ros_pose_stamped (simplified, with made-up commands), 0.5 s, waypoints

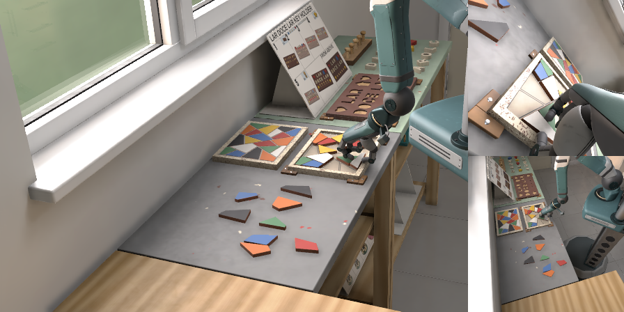R 417 157 17, 13 -14 -98, 80 59 2, 11, tips 17 28 107, 18 65 108, 6 44 67. Base. Camera -1030 974 866, 85 -28 -44, -34 -94 -8
pose: {position: {x: 0.4171, y: 0.1573, z: 0.0170}, orientation: {x: 0.450, y: 0.888, z: -0.032, w: 0.087}}
gripper: {position: 0.0111}
thumb: {thumb_x: 0.0174, thumb_y: 0.0280, thumb_z: 0.1071}
index: {index_x: 0.0177, index_y: 0.0647, index_z: 0.1078}
middle: {middle_x: 0.0065, middle_y: 0.0436, middle_z: 0.0667}
base: {forward: 0.0000, left: 0.0000, turn_left: 0.000}

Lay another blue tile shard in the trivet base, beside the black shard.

pose: {position: {x: 0.4171, y: 0.1573, z: 0.0171}, orientation: {x: 0.449, y: 0.888, z: -0.032, w: 0.087}}
gripper: {position: 0.0218}
thumb: {thumb_x: 0.0168, thumb_y: 0.0213, thumb_z: 0.1060}
index: {index_x: 0.0167, index_y: 0.0728, index_z: 0.1073}
middle: {middle_x: 0.0065, middle_y: 0.0435, middle_z: 0.0741}
base: {forward: 0.0001, left: 0.0000, turn_left: 0.000}
